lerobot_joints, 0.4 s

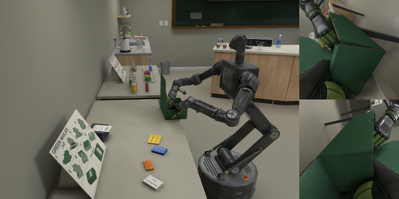R joints 38 43 -45 101 67 -47 -66, 542 -139 815, 63 2 -78, 1 100 4, 0, tips 14 33 122, 18 45 121, 5 45 124, -12 46 121, -27 88 110. L joints 45 38 -52 99 67 -49 -60, 547 94 825, 58 -5 -81, 2 100 -4, 7, tips 16 -36 124, 21 -58 124, 4 -58 125, -12 -58 122, -28 -60 109. Torso joints 362. Base. Camera 895 1636 1610, -11 -92 -38, -99 12 -1
{"right_j1.pos": 37.9, "right_j2.pos": 43.1, "right_j3.pos": -45.4, "right_j4.pos": 101.2, "right_j5.pos": 67.1, "right_j6.pos": -47.0, "right_j7.pos": -65.6, "right_grip.pos": 0, "right_thumb_x.pos": 14.0, "right_thumb_y.pos": 33.1, "right_thumb_z.pos": 121.7, "right_index_x.pos": 18.0, "right_index_y.pos": 45.0, "right_index_z.pos": 121.2, "right_middle_x.pos": 5.2, "right_middle_y.pos": 45.2, "right_middle_z.pos": 124.4, "right_ring_x.pos": -11.9, "right_ring_y.pos": 45.6, "right_ring_z.pos": 121.0, "right_little_x.pos": -27.4, "right_little_y.pos": 87.5, "right_little_z.pos": 109.7, "left_j1.pos": 45.4, "left_j2.pos": 38.3, "left_j3.pos": -51.9, "left_j4.pos": 98.5, "left_j5.pos": 66.7, "left_j6.pos": -49.4, "left_j7.pos": -60.0, "left_grip.pos": 7, "left_thumb_x.pos": 15.5, "left_thumb_y.pos": -35.7, "left_thumb_z.pos": 123.8, "left_index_x.pos": 21.1, "left_index_y.pos": -57.8, "left_index_z.pos": 124.5, "left_middle_x.pos": 4.3, "left_middle_y.pos": -58.0, "left_middle_z.pos": 125.0, "left_ring_x.pos": -12.1, "left_ring_y.pos": -58.1, "left_ring_z.pos": 121.7, "left_little_x.pos": -28.1, "left_little_y.pos": -59.9, "left_little_z.pos": 108.9, "t1.pos": 361.5, "forward.pos": 0.0, "left.pos": 0.0, "turn_left.pos": 0.0}

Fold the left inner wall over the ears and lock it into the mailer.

{"right_j1.pos": 37.2, "right_j2.pos": 42.8, "right_j3.pos": -45.8, "right_j4.pos": 100.1, "right_j5.pos": 67.3, "right_j6.pos": -46.4, "right_j7.pos": -66.3, "right_grip.pos": 0, "right_thumb_x.pos": 17.5, "right_thumb_y.pos": 53.1, "right_thumb_z.pos": 113.7, "right_index_x.pos": 20.0, "right_index_y.pos": 39.0, "right_index_z.pos": 118.3, "right_middle_x.pos": 5.2, "right_middle_y.pos": 38.3, "right_middle_z.pos": 119.9, "right_ring_x.pos": -11.9, "right_ring_y.pos": 43.1, "right_ring_z.pos": 119.5, "right_little_x.pos": -27.3, "right_little_y.pos": 88.8, "right_little_z.pos": 108.9, "left_j1.pos": 45.0, "left_j2.pos": 38.4, "left_j3.pos": -51.9, "left_j4.pos": 98.4, "left_j5.pos": 67.1, "left_j6.pos": -48.7, "left_j7.pos": -61.0, "left_grip.pos": 0, "left_thumb_x.pos": 16.6, "left_thumb_y.pos": -52.7, "left_thumb_z.pos": 116.8, "left_index_x.pos": 20.0, "left_index_y.pos": -50.0, "left_index_z.pos": 122.2, "left_middle_x.pos": 4.3, "left_middle_y.pos": -53.4, "left_middle_z.pos": 122.9, "left_ring_x.pos": -12.1, "left_ring_y.pos": -53.9, "left_ring_z.pos": 121.6, "left_little_x.pos": -28.0, "left_little_y.pos": -55.9, "left_little_z.pos": 108.8, "t1.pos": 361.3, "forward.pos": 0.1, "left.pos": -0.1, "turn_left.pos": 0.0}
